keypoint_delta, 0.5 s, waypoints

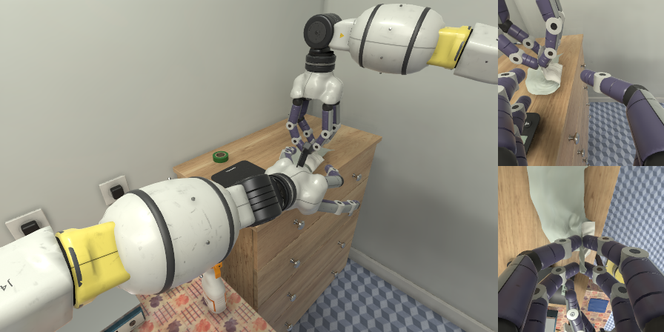R 201 414 810, 0 100 -1, 82 -1 -57, 0, tips 30 -10 235, 29 14 235, -29 8 236, -29 -15 235. L 202 447 661, 58 34 74, 75 13 -65, 102, tips 29 10 233, 29 -117 235, -29 -117 235, -29 117 235. Camera 1485, -1 52 85, 100 2 0

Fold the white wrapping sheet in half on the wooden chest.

R500499500500500499500500499t500515492i500477489m500476488r500523490 L500499500509503491488499509t500541507i500525507m500500500r500500500
